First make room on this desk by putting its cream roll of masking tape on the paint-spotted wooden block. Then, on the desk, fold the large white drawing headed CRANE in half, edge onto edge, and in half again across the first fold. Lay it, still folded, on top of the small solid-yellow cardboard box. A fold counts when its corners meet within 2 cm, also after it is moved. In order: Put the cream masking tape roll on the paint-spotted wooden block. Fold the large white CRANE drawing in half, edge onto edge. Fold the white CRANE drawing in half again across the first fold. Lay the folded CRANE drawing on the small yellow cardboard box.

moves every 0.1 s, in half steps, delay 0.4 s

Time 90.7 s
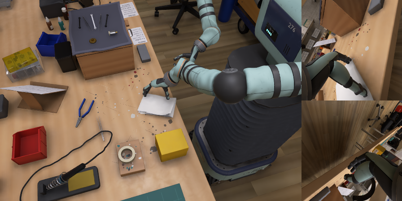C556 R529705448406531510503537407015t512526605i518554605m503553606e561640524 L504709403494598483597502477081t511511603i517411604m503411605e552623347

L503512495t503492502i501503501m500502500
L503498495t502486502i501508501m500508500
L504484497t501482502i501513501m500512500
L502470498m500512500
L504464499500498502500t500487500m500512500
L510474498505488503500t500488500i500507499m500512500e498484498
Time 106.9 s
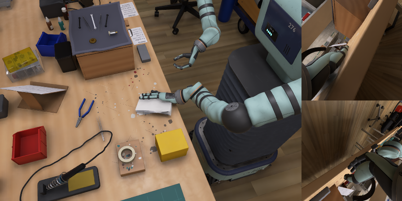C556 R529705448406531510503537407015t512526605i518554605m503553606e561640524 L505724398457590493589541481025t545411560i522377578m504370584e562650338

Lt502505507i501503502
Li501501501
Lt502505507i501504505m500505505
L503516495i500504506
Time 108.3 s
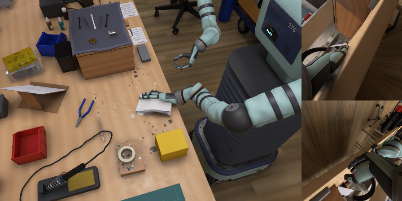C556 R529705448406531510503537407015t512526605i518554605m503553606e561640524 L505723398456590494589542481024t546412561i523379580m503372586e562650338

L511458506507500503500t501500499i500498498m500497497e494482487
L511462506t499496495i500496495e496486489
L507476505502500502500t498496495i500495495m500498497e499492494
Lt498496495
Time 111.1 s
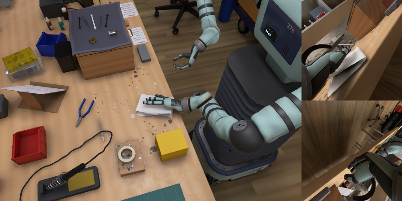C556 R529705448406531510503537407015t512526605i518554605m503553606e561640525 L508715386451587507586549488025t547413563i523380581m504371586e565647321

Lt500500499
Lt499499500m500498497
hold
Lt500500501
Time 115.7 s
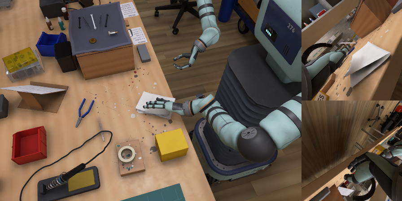C556 R529705448406531510503537407015t512526605i518554605m503553606e561640525 L510708379459591505590541485025t546413562i523380581m504371586e565637313

L495474538490506469500
L495478538491506473500
L495482531492506479500
L498486523495504485500
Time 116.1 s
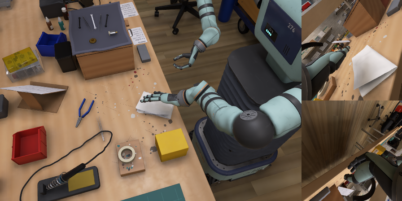C556 R529705448406531510503537407015t512526605i518554605m503553606e561640525 L509701383479598499595520478025t546413562i523380581m504371586e558621319

hold
L502496502500500498500
hold
hold
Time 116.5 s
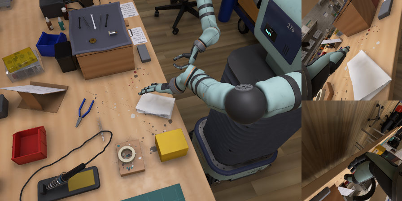C556 R529705448406531510503537407015t512526605i518554605m503553606e561640524 L508698390495600494596503473025t546413562i523380581m504371586e554612328

hold
Lt509506504i499504505m500502502
Lt519527517i497513513m500511509
Lt512553532i496524519m500521515
Lt485573538i496525517m500532516
Lt452576526i498520511m500529511
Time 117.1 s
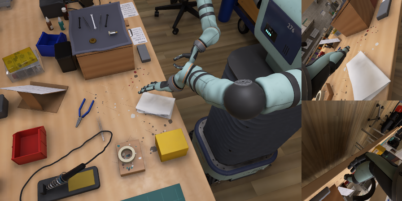C556 R529705448406531510503537407015t512526605i518554605m503553606e561640525 L508697391496600494596502473025t547413562i523380582m504371586e553612329

Lt454552512i499511505
Lt469530500
Lt489512498
Lt494505498
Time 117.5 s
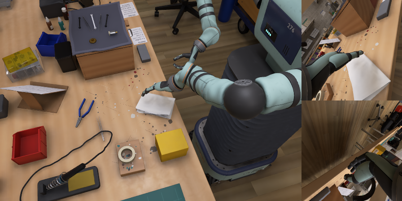C556 R529705448406531510503537407015t512526605i518554605m503553606e561640525 L508697391496600494596502473056t555469598i518403601m504397602e553612329

Lt496502499
Lt497498500i500501500m500501500
Lt499492501i500511501m500506500
Lt500487501i500515501m500512500
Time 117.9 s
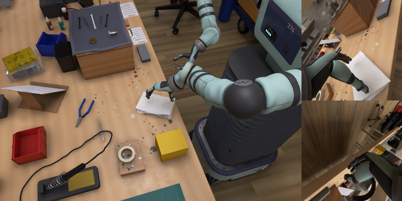C556 R529705448406531510503537407015t512526605i518554605m503553606e561640525 L508697391496600494596502473081t516510604i518411604m504410605e553612329

Lt500488501i500508501m500512500
Li500506500m500511500
Lt500495499m500505500
Lt500507499i500503500m500501500
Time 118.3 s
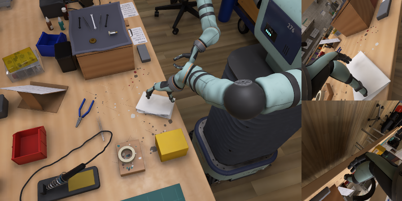C556 R529705448406531510503537407015t512526605i518554605m503553606e561640525 L508697391496600494596502473079t512507603i518417605m504413605e553612329

Lt500498500i500506500m500504500
Lt500500499i500501500m499500500
Lt501492499i500503500m500502500
Lt501490499i500505500m500502500
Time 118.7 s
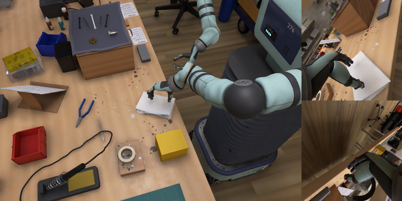C556 R529705448406531510503537407015t512526605i518554605m503553606e561640525 L508697391496600494596502473058t513496605i518426605m504425605e553612329

Lt500500499i500498500m501500500
Lt500502500m500499500
L502502500m500499500
L502512500
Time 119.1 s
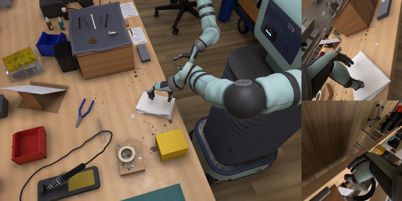C556 R529705448406531510503537407015t512526605i518554605m503553606e561640525 L508697391496600494596502473052t513493605i518430605m504427605e553612329

L504520497t500501500
L504524497e499516508
L502524500
L502522500500502500500
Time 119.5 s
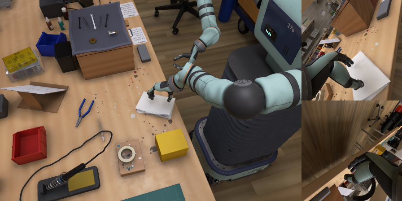C556 R529705448406531510503537407015t512526605i518554605m503553606e561640525 L508699391496600494596502473055t513495604i518427605m504427605e553613329

L504522499
L504520499
L502514500
hold
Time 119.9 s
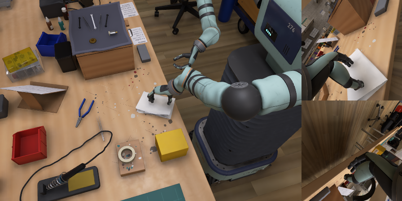C556 R529705448406531510503537407015t512526605i518554605m503553606e561640524 L508705391497600494596501473056t513495604i518426605m504427605e553617331

hold
hold
L506496497500498502500
L521496494500486502500
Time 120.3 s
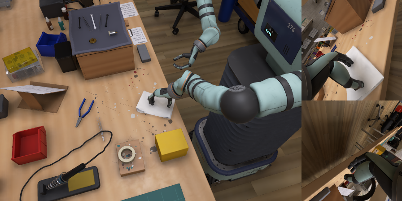C556 R529705448406531510503537407015t512526605i518554605m503553606e561640524 L508708391497600494596501472056t513495604i518426605m504427605e554620331

L535498492500474500500
L543498492500468500500
L545496492500466500500e499508506
L545496490500468500500
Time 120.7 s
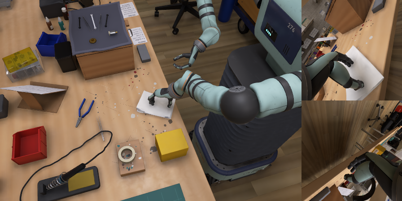C556 R529705448406531510503537407015t512526605i518554605m503553606e561640524 L510708390496600494597502477056t513495604i518426605m504427605e554621330

L543498490500468500500
L543498490502466502500
L541498491504468501500
L527498493504482501500
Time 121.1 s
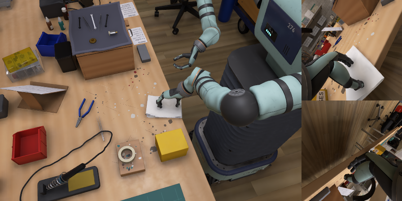C556 R529705448406531510503537407015t512526605i518554605m503553606e561640525 L519708389498600493600502501056t513495604i518426605m504427605e554623330

hold
hold
hold
L504502501496498509500
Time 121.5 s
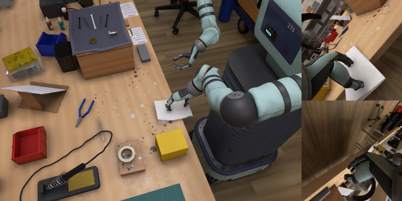C556 R529705448406531510503537407015t512526605i518554605m503553606e561640524 L527708387498600496598503522056t513495604i518426605m504427605e555626330

L504506501493498519500
L504506501493500528500
L506506501494500532500e513554506
L506508501494500532500e524570498
L504510499494500532500e528572497
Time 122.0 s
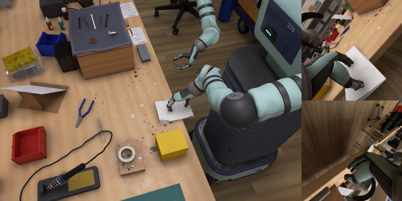C556 R529705448406531510503537407015t512526605i518554605m503553606e561640524 L527709387494600494597508523056t513495604i518426605m504427605e555628332

L504508499494500532500e530570499
L504508499494500532500e533568500
L502506500493500530500e535558500
L502506500494500523500e531548501
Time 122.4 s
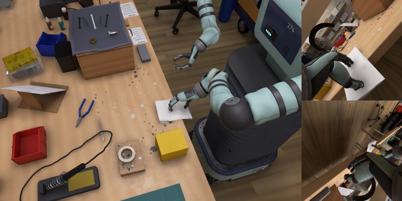C556 R529705448406531510503537407015t512526605i518554605m503553606e561640524 L527711387472595488593530522056t513495604i518426605m504427605e559641333

L504504499497500517500
L502502498498500513500e516524499
L502500498
hold
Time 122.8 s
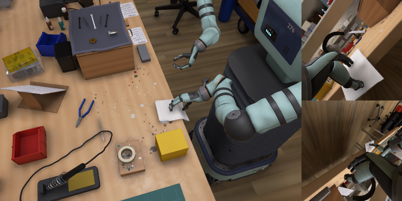C556 R529705448406531510503537407015t512526605i518554605m503553606e561640524 L527712387451586484584551520056t513495604i518426605m504427605e566654333

hold
hold
L502494498502502489500e500494490
L502490498504502479500e500490478
